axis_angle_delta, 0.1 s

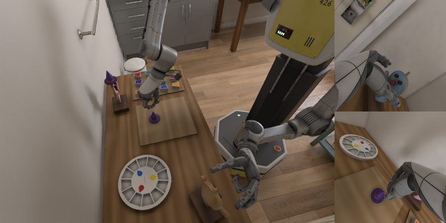R 709 -188 106, 0 0 -100, 100 8 0, 0, tips 19 45 122, 20 56 124, 7 49 67, -12 47 60. L 686 253 145, 100 -7 -3, -8 -100 -4, 98, tips 9 6 134, 26 -108 136, 7 -109 135, -11 -43 71. Camera 886 307 689, -29 -57 -77, -85 52 -7

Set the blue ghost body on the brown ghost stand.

right position: 0.0 0.0 0.0; thumb: 0.1 0.7 -0.3; index: 0.1 -0.8 -0.5; middle: 0.0 0.0 0.0; ring: 0.0 0.0 0.0
left position: -3.2 0.3 0.0; rotation: 0.29 -0.91 -0.29 0.1; gripper: 9.7; thumb: 0.0 -0.1 0.0; index: 0.0 0.0 0.0; middle: 0.0 0.1 0.0; ring: 0.0 0.0 0.1
